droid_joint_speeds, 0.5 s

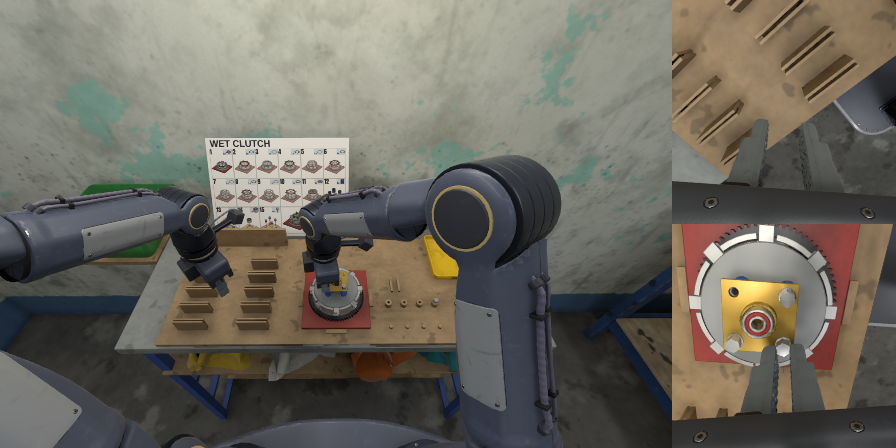R joints -35 46 -6 93 -16 52 123, 446 20 113, 0 1 -100, -99 -16 0, 9. L joints 23 19 28 109 -34 60 -22, 413 246 163, 0 0 -100, -71 -70 0, 24. Torso joints 587. Base. Camera 54 1 722, 70 -1 -72, -1 -100 0

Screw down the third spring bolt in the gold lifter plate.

[0.00, 0.02, -0.02, -0.02, 0.03, 0.01, 0.24, 0.78, 0.00, 0.01, 0.00, 0.00, 0.00, 0.00, 0.00, 0.78, 0.002, 0.000, 0.000, 0.000]
